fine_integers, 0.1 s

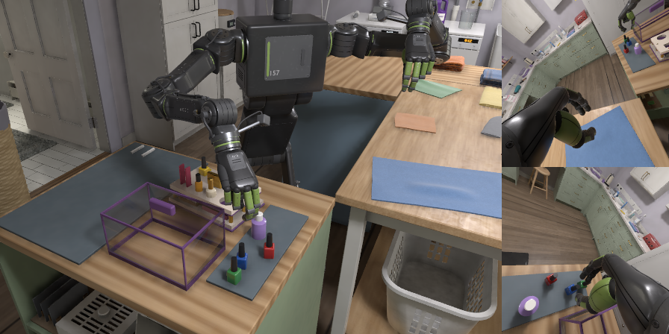R 638 -288 153, 0 1 -100, 99 16 0, 29, tips 15 25 124, 23 69 126, 7 68 125, -10 40 66, -21 39 59. L 400 250 324, 1 0 -100, -91 42 -1, 32, tips 15 -23 124, 24 -70 125, 7 -70 125, -10 -41 66, -21 -39 60. Base. Camera 1366 -479 698, -83 23 -50, 26 96 1
63758,-28845,15257,-20343,-23836,-26,2855,1513,2492,12415,2328,6875,12569,678,6820,12512,-981,4045,6606,-2144,3902,5919,39999,24958,32441,-16858,26444,-72,3215,1531,-2324,12385,2405,-7038,12518,657,-7041,12516,-1037,-4064,6631,-2148,-3872,6002,0,0,0

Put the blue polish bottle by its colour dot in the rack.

66074,-29906,13184,-21249,-23125,19,2872,1528,2506,12419,2325,6794,12566,675,6741,12507,-980,4044,6617,-2123,3906,5891,40017,24981,32432,-16862,26457,-80,3219,1544,-2318,12384,2402,-6981,12515,653,-6963,12518,-1038,-4067,6587,-2131,-3867,6002,-21,-7,0
